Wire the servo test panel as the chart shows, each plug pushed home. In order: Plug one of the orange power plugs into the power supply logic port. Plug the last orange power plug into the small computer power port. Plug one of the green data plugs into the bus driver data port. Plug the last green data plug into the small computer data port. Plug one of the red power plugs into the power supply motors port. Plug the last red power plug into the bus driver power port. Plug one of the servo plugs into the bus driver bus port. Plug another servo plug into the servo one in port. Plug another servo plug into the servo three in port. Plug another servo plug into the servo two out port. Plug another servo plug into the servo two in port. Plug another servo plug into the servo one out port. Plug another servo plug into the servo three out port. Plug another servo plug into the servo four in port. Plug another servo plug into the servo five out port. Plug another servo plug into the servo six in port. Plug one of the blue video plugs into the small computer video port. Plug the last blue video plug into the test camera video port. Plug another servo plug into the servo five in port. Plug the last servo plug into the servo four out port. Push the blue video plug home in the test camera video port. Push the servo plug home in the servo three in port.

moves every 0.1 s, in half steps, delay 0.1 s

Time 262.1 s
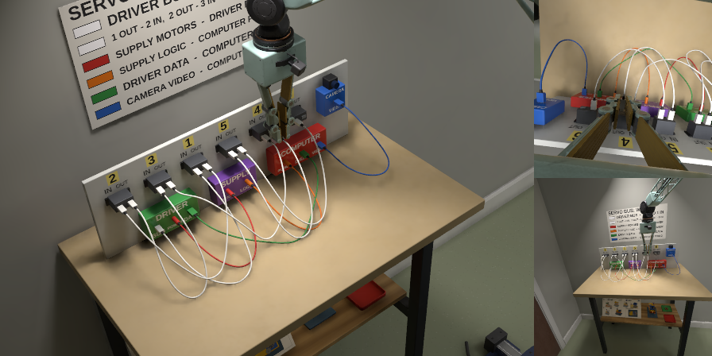C539 R486753608498600501419499441012e591624571

R492500511
R489500513
R489502517
R489502517
hold
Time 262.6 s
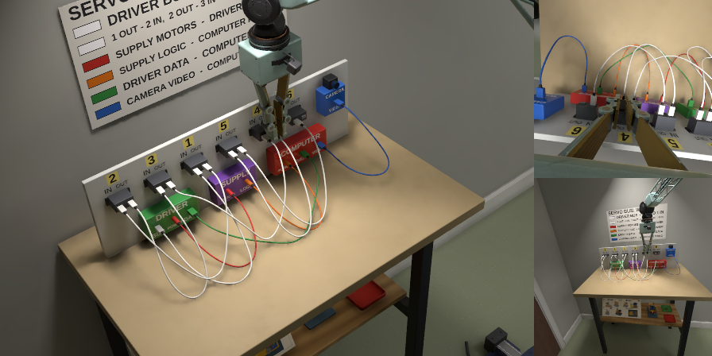C539 R484753610499600502419500441012e589626572

hold
R495502507
R498504505502500504514
R498504505501500502505
hold
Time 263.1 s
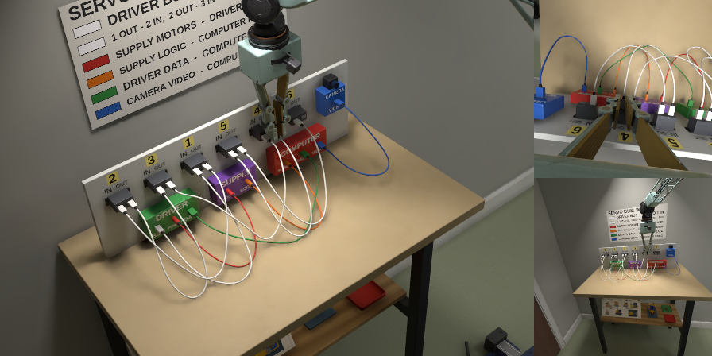C539 R484753610498600501419499441012e589626573

R497504504
hold
hold
hold
hold
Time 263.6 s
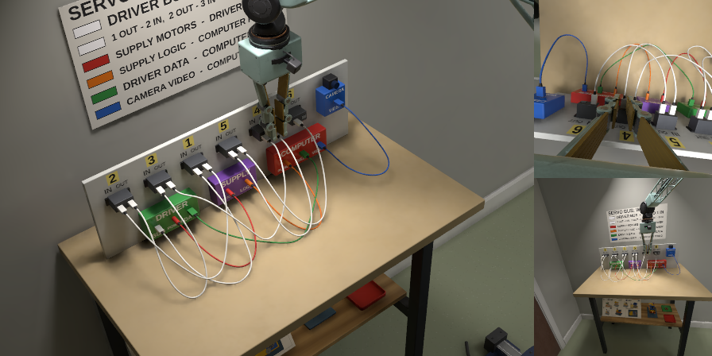C539 R485753611498600502419500441017e589626573

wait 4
R504486495
R513470486501500502540
R525460469507500505540
R532462454511500508540
R537464440514500510540
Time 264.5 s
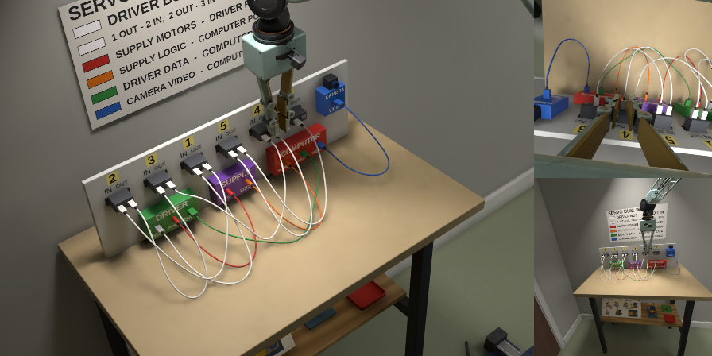C539 R487748608497600504419499441019e594621569

R540464438517500511530
R540468438517500511500
R539472446514500509500
R531478459509500504500
R519486472505500502500
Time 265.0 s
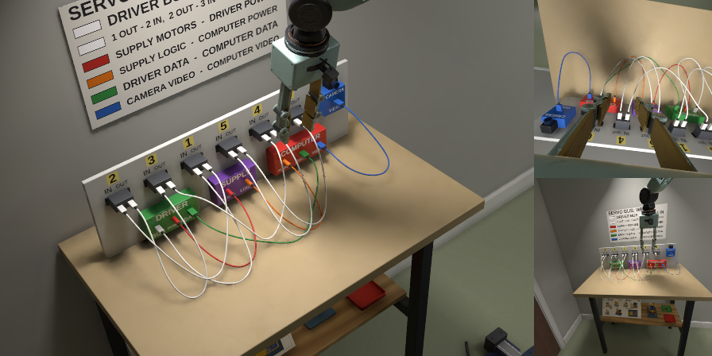C539 R498739592485597518419499441060e613606554

R509494486
R503498496499500498500
hold
R500502500
R503502505500500500460
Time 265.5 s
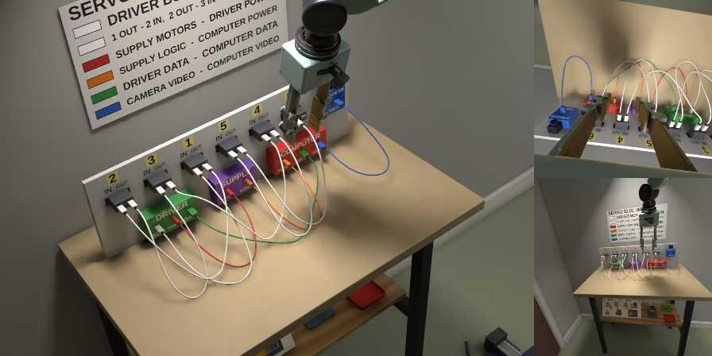C539 R500737588484596521419499441060e617604551

R514504522499500498460
R529508543495500496460
R545510569493500495468
R556512586490500494500
R561514592490500494500
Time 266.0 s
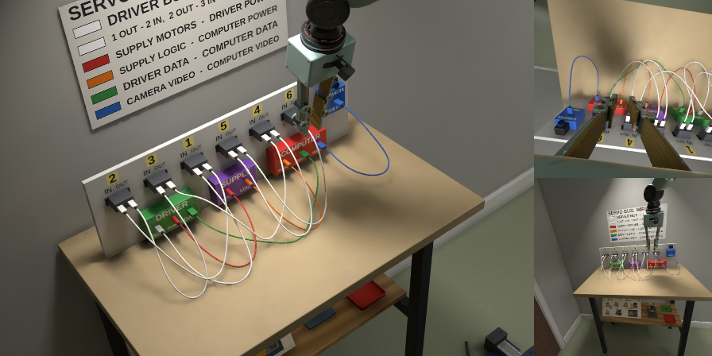C539 R506739597487597518419500441022e619604555

R561520590492500493500
R560520588494500492500
R558520589493502490500
R554518582493502490500
R546520571494500492500
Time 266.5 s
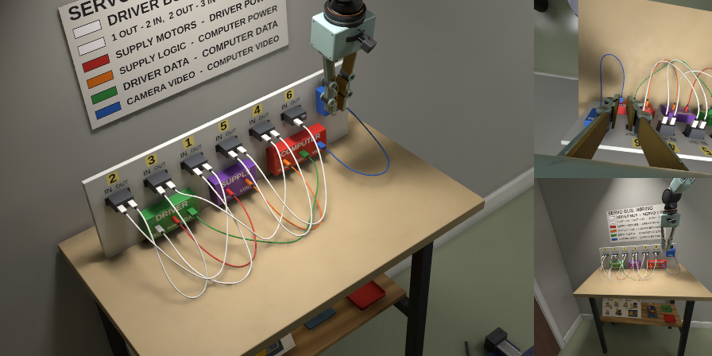C539 R523744621492599509419498441018e623604569

R529524548497500495500
R514526527
R503516510
R502506504
hold
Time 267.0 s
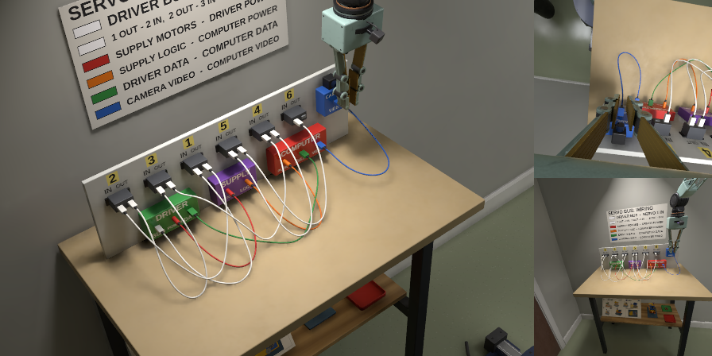C539 R530749633495600505419499441018e622607577

hold
hold
hold
R500498500
hold
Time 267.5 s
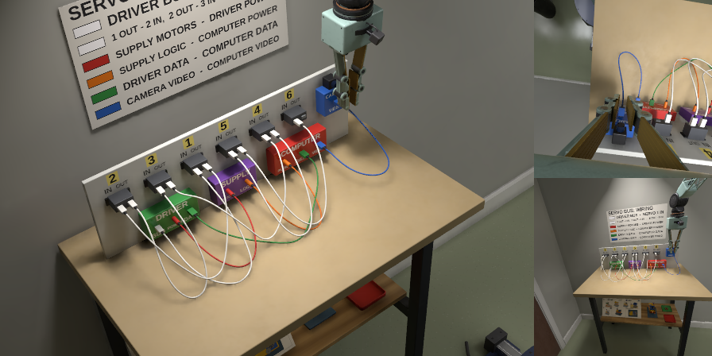C539 R530749633495600506419499441018e622607576

R499498498
hold
hold
hold
R498512501
R498522501
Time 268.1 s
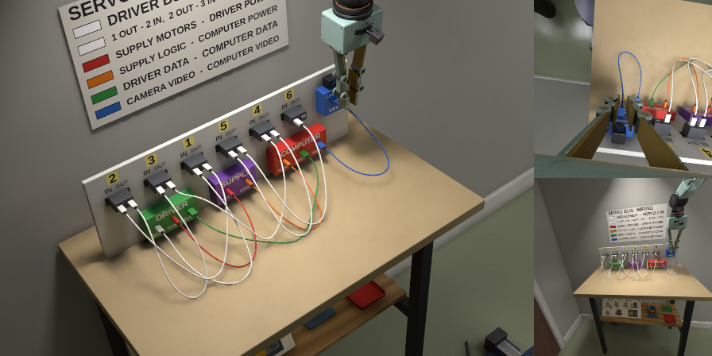C539 R530749633495600506419500441018e622607576

R498522501
R498514501
hold
hold
R500498500500500500491
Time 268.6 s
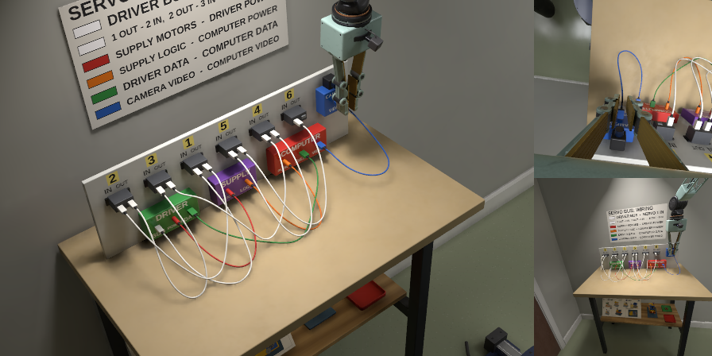C539 R529753633495600506419500441018e620608577

hold
hold
hold
hold
R497500506
R493500513
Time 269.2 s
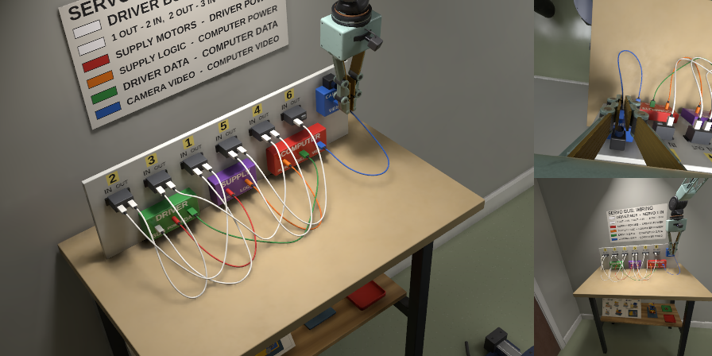C539 R529753633495600506419500441008e620608577

R494500514
R493500513
R493500513
R491500514
hold
